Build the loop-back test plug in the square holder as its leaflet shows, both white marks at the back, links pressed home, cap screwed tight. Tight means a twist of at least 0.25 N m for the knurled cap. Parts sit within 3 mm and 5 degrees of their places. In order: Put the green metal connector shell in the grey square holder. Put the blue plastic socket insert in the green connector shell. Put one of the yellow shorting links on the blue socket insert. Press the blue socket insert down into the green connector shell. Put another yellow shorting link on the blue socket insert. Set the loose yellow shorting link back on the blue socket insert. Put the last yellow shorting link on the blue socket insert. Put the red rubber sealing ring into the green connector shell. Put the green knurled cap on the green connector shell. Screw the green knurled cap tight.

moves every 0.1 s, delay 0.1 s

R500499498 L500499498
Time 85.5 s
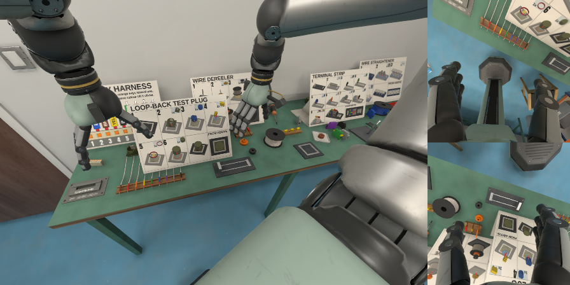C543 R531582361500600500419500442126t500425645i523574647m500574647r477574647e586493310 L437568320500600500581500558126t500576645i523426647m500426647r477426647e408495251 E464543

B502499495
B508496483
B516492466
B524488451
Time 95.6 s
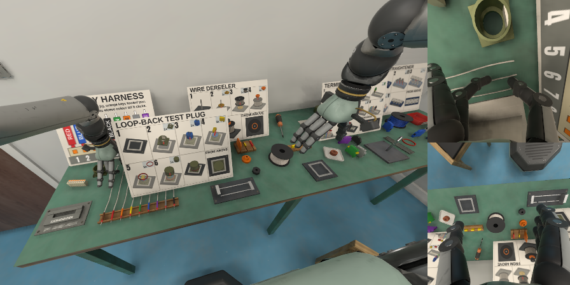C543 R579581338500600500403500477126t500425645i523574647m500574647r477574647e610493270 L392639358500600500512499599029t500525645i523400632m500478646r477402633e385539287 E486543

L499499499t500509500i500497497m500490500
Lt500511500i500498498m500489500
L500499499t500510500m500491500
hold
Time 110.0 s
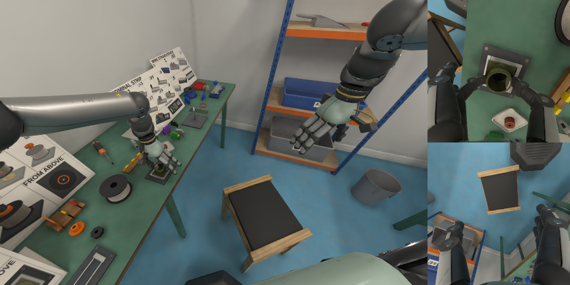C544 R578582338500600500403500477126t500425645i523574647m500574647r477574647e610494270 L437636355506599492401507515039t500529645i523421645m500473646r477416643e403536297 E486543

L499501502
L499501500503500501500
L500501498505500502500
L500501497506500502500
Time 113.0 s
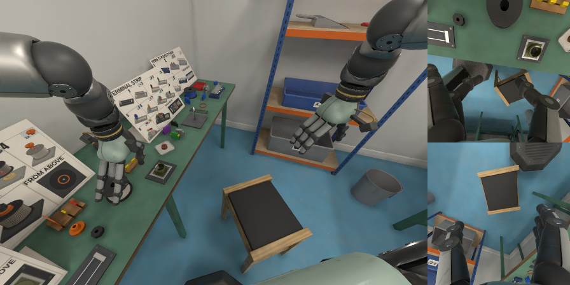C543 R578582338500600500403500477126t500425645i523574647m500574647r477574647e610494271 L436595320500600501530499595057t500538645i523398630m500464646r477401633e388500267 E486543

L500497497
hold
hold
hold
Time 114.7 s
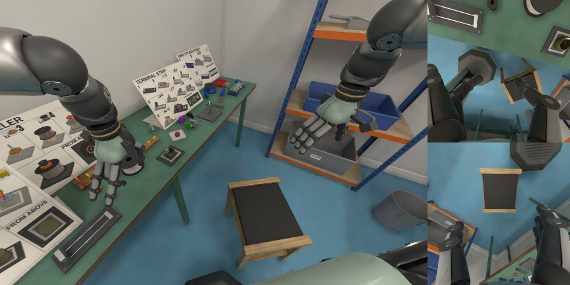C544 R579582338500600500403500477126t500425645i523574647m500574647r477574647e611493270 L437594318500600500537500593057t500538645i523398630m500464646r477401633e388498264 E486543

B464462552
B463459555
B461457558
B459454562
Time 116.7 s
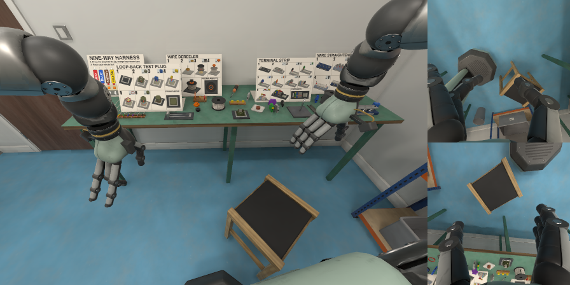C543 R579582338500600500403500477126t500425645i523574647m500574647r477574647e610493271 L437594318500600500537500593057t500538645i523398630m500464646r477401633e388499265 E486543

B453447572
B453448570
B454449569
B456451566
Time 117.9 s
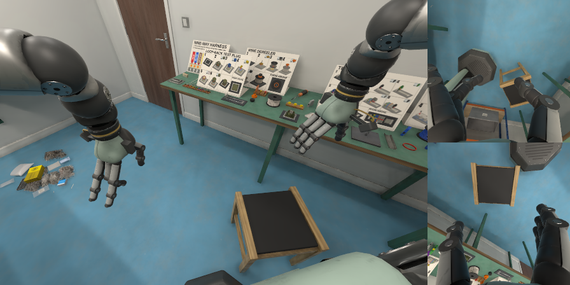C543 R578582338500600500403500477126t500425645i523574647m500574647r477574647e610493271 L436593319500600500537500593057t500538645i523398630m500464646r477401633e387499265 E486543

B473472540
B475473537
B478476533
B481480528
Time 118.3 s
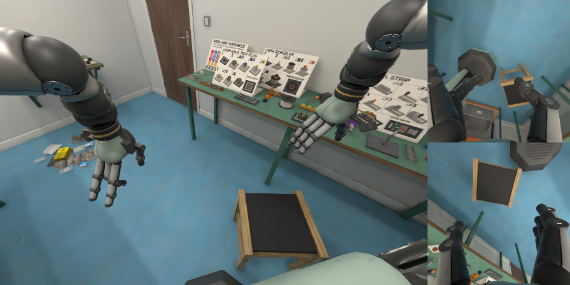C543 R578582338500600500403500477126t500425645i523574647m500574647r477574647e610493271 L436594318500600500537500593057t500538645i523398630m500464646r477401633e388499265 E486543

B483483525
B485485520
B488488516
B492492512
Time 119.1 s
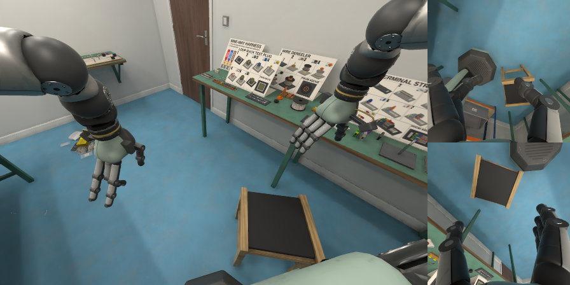C543 R578582338500600500403500477126t500425645i523574647m500574647r477574647e610493271 L436594318500600500537500593057t500538645i523398630m500464646r477401633e387499265 E486543

hold
hold
hold
B499497500
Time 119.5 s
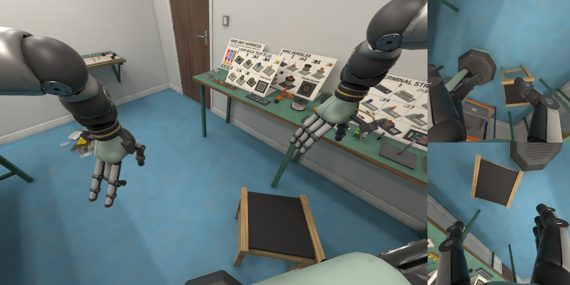C543 R579582338500600500403500477126t500425645i523574647m500574647r477574647e610493270 L436594318500600500537500593057t500538645i523398630m500464646r477401633e388498265 E486543

B497492501
B494485503
B490477504
B487470505
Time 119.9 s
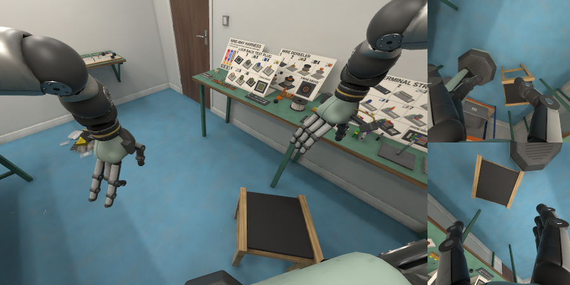C543 R579582338500600500403500477126t500425645i523574647m500574647r477574647e611493270 L437594318500600500537500593057t500538645i523398630m500464646r477401633e389498265 E486543

B485464506
B484458507
B481453508
B479449509
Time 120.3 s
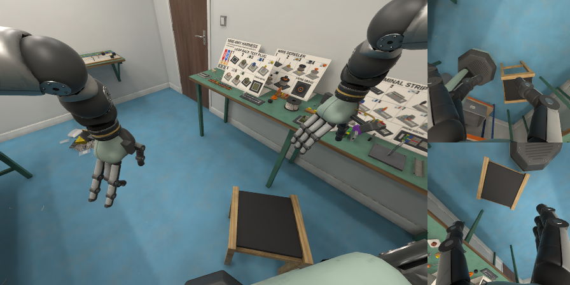C543 R579582338500600500403500477126t500425645i523574647m500574647r477574647e611494270 L437593318500600500537500593057t500538645i523398630m500464646r477401633e388498265 E486543

B478444509
B477440510
B475439510
B474436511
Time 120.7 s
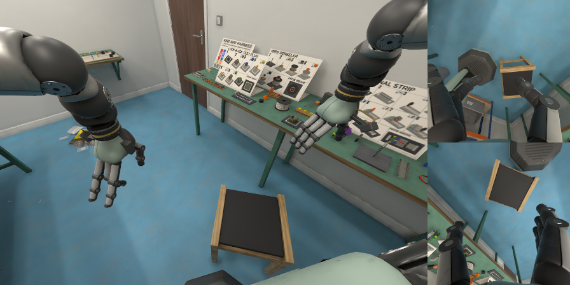C543 R579582338500600500403500477126t500425645i523574647m500574647r477574647e610493270 L437593318500600500537500593057t500538645i523398630m500464646r477401633e388498265 E486543

B474434511
B474433511
B473433511
B474436511
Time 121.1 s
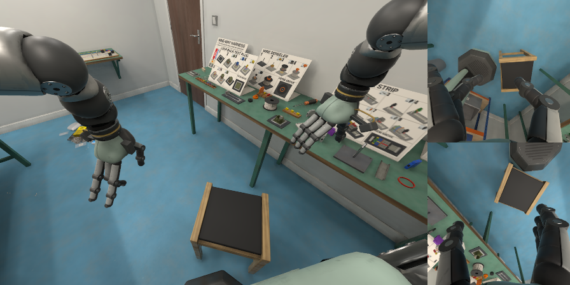C543 R579582338500600500403500477126t500425645i523574647m500574647r477574647e611493270 L437594318500600500537500593057t500538645i523398630m500464646r477401633e388498265 E486543

B475438510
B476440510
B477443510
B479447509
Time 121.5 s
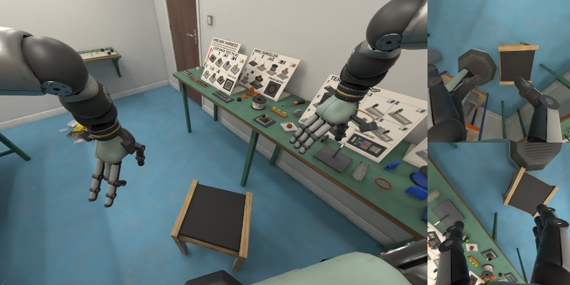C543 R578582338500600500403500477126t500425645i523574647m500574647r477574647e610493271 L436594318500600500537500593057t500538645i523398630m500464646r477401633e387499265 E486543

B481452508
B482457507
B485463506
B488469505
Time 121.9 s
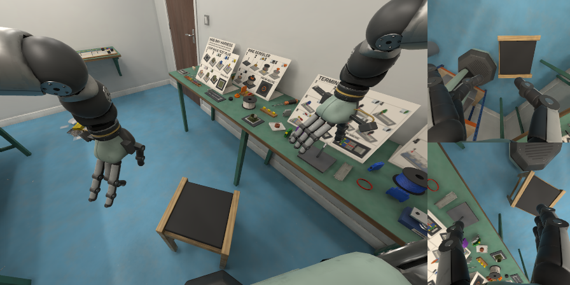C543 R578582338500600500403500477126t500425645i523574647m500574647r477574647e609493270 L436593318500600500537500593057t500538645i523398630m500464646r477401633e387499265 E486543

B490475504
B492482503
B495489502
hold
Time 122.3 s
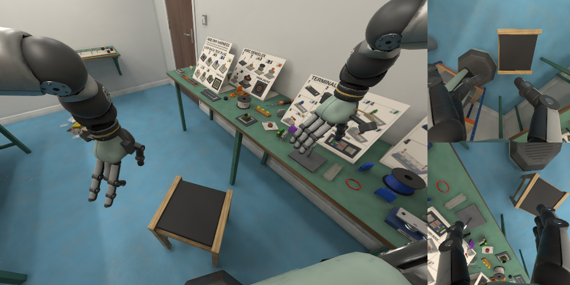C543 R578582338500600500403500477126t500425645i523574647m500574647r477574647e609493271 L436593318500600500537500593057t500538645i523398630m500464646r477401633e387499265 E486543

hold
hold
hold
hold
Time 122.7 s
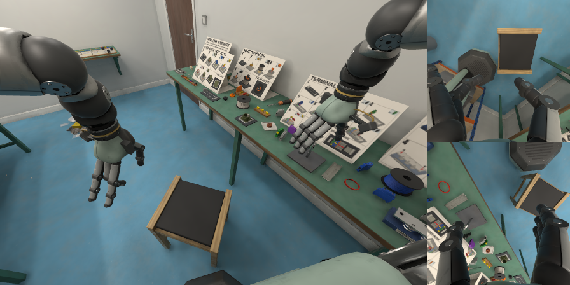C543 R578582338500600500403500477126t500425645i523574647m500574647r477574647e610493270 L436594318500600500537500593057t500538645i523398630m500464646r477401633e388499265 E486543

hold
hold
hold
hold
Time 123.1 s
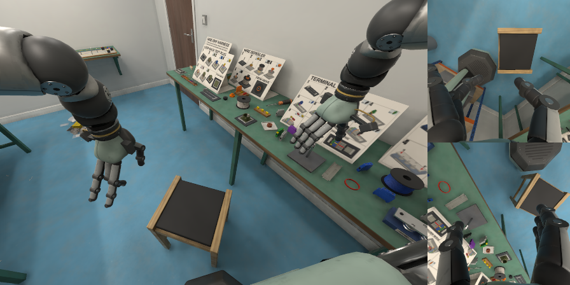C543 R578582338500600500403500477126t500425645i523574647m500574647r477574647e610494270 L436593318500600500537500593057t500538645i523398630m500464646r477401633e387498265 E486543

E490500
E466500
E433500
E401500
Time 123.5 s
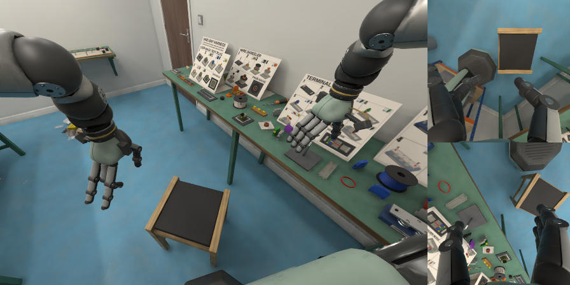C543 R574582341500600500404500473126t500425645i523574647m500574647r477574647e608493275 L433594316500600500532500595057t500538645i523398630m500464646r477401633e386498260 E484543

E379500
E372500
E381500
E406500
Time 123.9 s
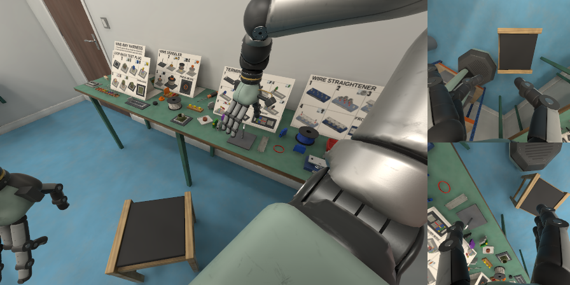C543 R514582365500600500427500432126t500425645i523574647m500574647r477574647e575494321 L400594277500600500486500599057t500538645i523398630m500464646r477401633e384499207 E457543

E441500
hold
hold
hold
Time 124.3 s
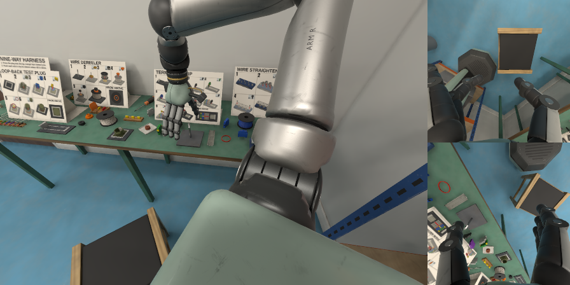C543 R470582363500600500452500412126t500425645i523574647m500574647r477574647e541493342 L390594244500600500455500589057t500538645i523398630m500464646r477401633e397499172 E438543

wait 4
Ri500504498r500504498
Ri500513494r500513494
Ri500518490r500518490
Ri500524485r500524485
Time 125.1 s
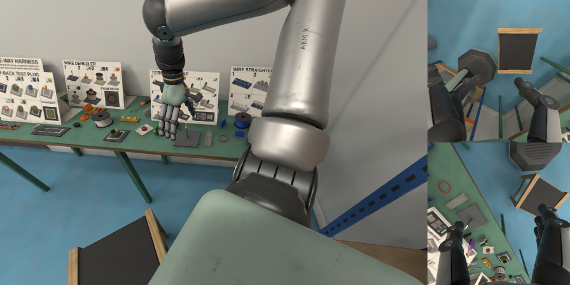C543 R468582363500600500454500411126t500425645i523578645m500574647r477578645e540494343 L390594243500600500454500589057t500538645i523398630m500464646r477401633e398499171 E437543

Ri500516489r500516489
Ri500512491r500512491
hold
hold
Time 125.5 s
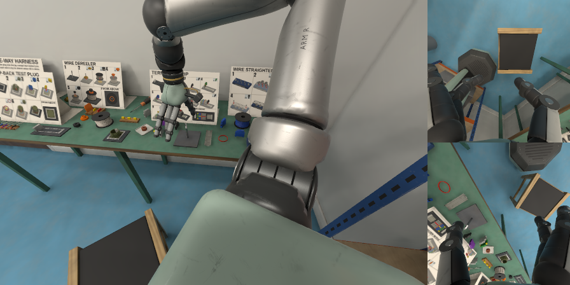C543 R468582363500600500454500411126t500424645i523600632m500574647r477600632e540494343 L390594243500600500454500589057t500538645i523398630m500464646r477401633e398499171 E437543

R509506503500498500500t500502500m500499500
R518515507500495500500t500505500m500495500
R528521511500493500500t500508500m500492500
R538525514500491500500t500510500m500490500
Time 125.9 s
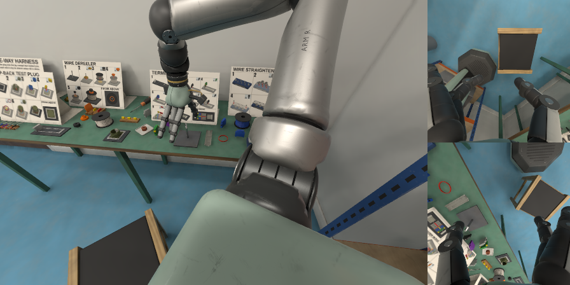C543 R472585365500600500457500410126t500426645i523603629m500572647r477603629e543496344 L390594243500600500454500589057t500538645i523398630m500464646r477401633e398499171 E437543

R544525515501491500500t500511500m500490500
R547524515501491500500t500509500m500490500
R547521515500490500500t500507499m500489499e528510491
R546519515500490500500t500506499m500489499
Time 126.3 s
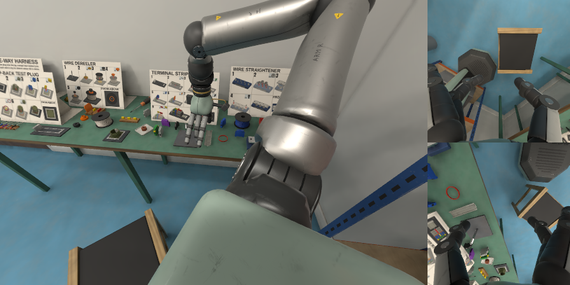C543 R490597371499600500469499405104t500438646i523603629m500559647r477603629e557504344 L390593243500600500454500589057t500538645i523398630m500464646r477401633e398499171 E437543

R549517514501491499500t500506500m500489500
R550515514501491499500t500507500m500489500
R551514514501490500500t500508500m500489500
R551513516501490500500t500509500m500488500
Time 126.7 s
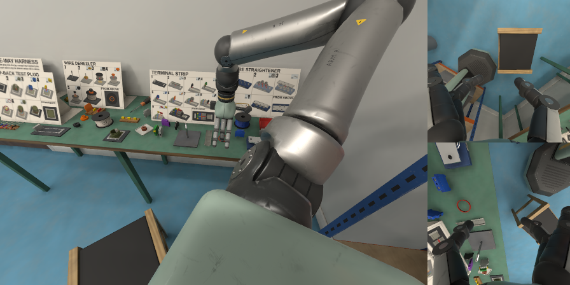C543 R510605378500600499484499401084t500444645i523603629m500546647r477603629e568505337 L390593243500600500454500589057t500538645i523398630m500464646r477401633e398499171 E437543

R551512516501490499500t500509500m500495500
R550511516500490499500t500509500m500495500
R550509516500490500500t500509500
R552508517501490500500t500509500
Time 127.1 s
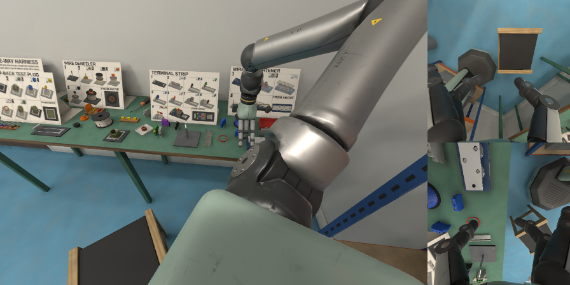C543 R532611385500600499499499400066t500454645i523603629m500537646r477603629e573505331 L390593243500600500454500589057t500538645i523398630m500464646r477401633e398499171 E437543

R551507516501490500500t500499500m500498500
R551508515501490500500t500503499i500498502m500492499r500498502
R549508516501491499500i500501500m500499500r500501500
R549507516500491499500t500505499m500501500
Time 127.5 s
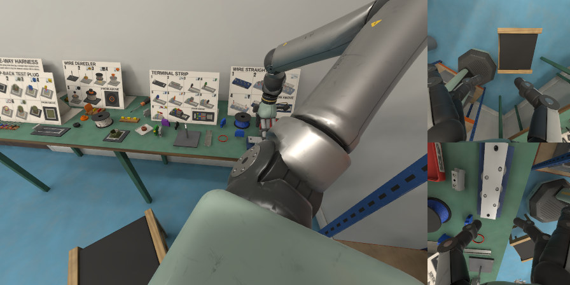C543 R555615393499600500515500401057t500458645i523603629m500534646r477603629e575505329 L390593243500600500454500589057t500538645i523398630m500464646r477401633e398499171 E437543

R550507515500491500500t500504500
R551507514501491500500
R553507515501492499500
R553508516501492499500
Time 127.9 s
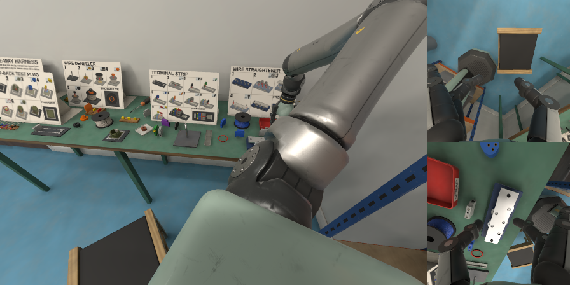C543 R577618400499600499528500404053t500463645i523602630m500534646r477602630e574507332 L389594243500600500454500589057t500538645i523398630m500464646r477401633e398499171 E437543

R549509517501492500500
R544510516501493500500
R536509513
R527507510500499499500
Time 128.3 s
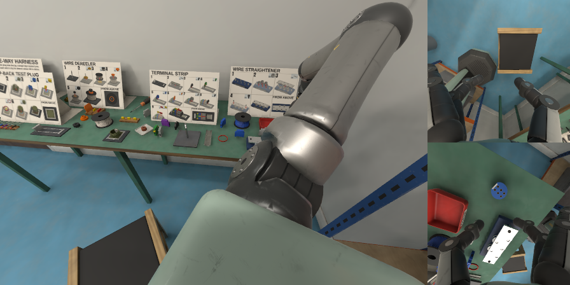C543 R598623408499600500539500408053t500464645i523602630m500534646r477602630e573516340 L389593243500600500454500589057t500538645i523398630m500464646r477401633e398499171 E437543

R514504505
hold
hold
hold
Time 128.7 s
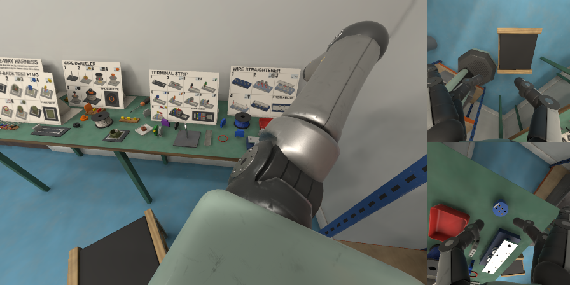C543 R606625411500600499540499408053t500464645i523602630m500534646r477602630e572521343 L389593243500600500454500589057t500538645i523398630m500464646r477401633e397499170 E437543

hold
hold
hold
R501498498
hold
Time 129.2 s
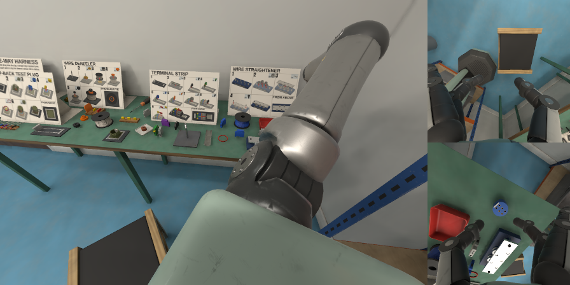C543 R605625411500600500540500408053t500464645i523602630m500534646r477602630e572521343 L389593243500600500454500589057t500538645i523398630m500464646r477401633e398499171 E437543

hold
hold
R502508498
R503517496
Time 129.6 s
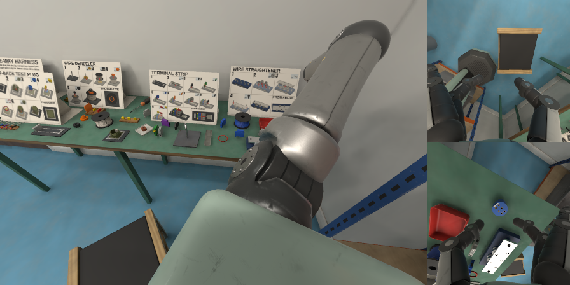C543 R606625410500600500540500408053t500464645i523602630m500534646r477602630e573521343 L389593243500600500454500589057t500538645i523398630m500464646r477401633e398499171 E437543

R503522496
R502522497
R501518497
R501514497
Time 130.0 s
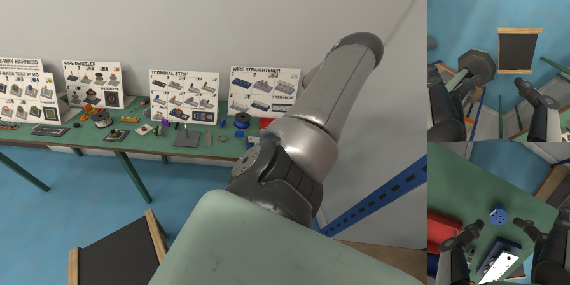C543 R607635409500600499540499408053t500464645i523602630m500534646r477602630e574526344 L389593243500600500454500589057t500538645i523398630m500464646r477401633e397499171 E437543

R501509498
R500506499
R500503499
hold
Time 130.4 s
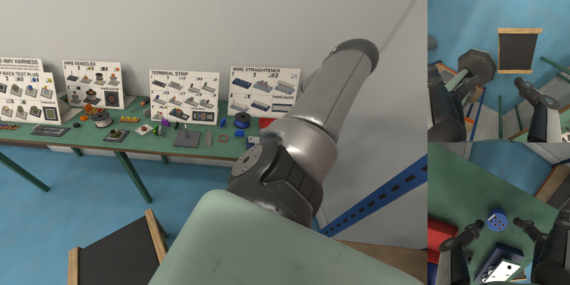C543 R607639409500600499540500408053t500464645i523602630m500534646r477602630e575529345 L389593243500600500454500589057t500538645i523398630m500464646r477401633e398499171 E437543

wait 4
R501498498
hold
hold
R500499499
hold
R500499500t500503500m500497500
